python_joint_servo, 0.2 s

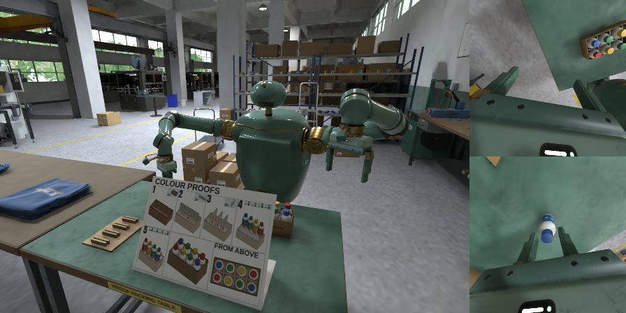R joints 126 56 -120 104 -107 94 -147, 497 -316 954, 0 0 -100, -33 -95 0, 41. L joints 161 68 -127 101 164 -136 56, 422 416 1140, 0 0 -100, -39 -92 0, 110. Torso joints 266. Base. Camera 1215 505 1432, -80 -51 -31, -53 85 -1
right.servo_j([2.194, 0.981, -2.096, 1.807, -1.859, 1.633, -2.557])
right.gripper.move(0.041)
left.servo_j([2.808, 1.195, -2.210, 1.755, 2.862, -2.367, 0.984])
left.gripper.move(0.110)
torso.move(0.266)
base.move(0.000, 0.000, 0.000)

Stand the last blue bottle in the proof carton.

right.servo_j([2.183, 0.980, -2.096, 1.808, -1.864, 1.621, -2.548])
